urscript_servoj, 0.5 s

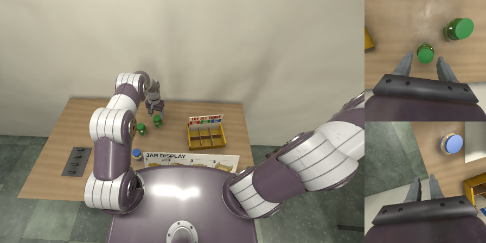R joints 57 29 34 118 -11 0 -37, 207 -412 160, 0 0 -100, 16 99 0, 24. L joints -3 57 31 55 -2 45 -11, 516 173 115, -13 3 -99, 26 97 0, 62. Torso joints 850. Base. Camera 10 0 909, 51 1 -86, 3 -100 0
servoj([0.9933, 0.4989, 0.5897, 2.0596, -0.1945, -0.0084, -0.6403]) # right
rq_move(189) # right
servoj([-0.0468, 0.9894, 0.5399, 0.9644, -0.0387, 0.7791, -0.1853]) # left
rq_move(87) # left
set_torso([0.850])
set_base([0.000, 0.000, 0.0000])

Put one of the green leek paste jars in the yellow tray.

servoj([0.9935, 0.4985, 0.5902, 2.0589, -0.1945, -0.0076, -0.6405]) # right
servoj([-0.0460, 1.0719, 0.5300, 0.9135, -0.0435, 0.7537, -0.1826]) # left
set_base([0.000, 0.000, -0.0001])
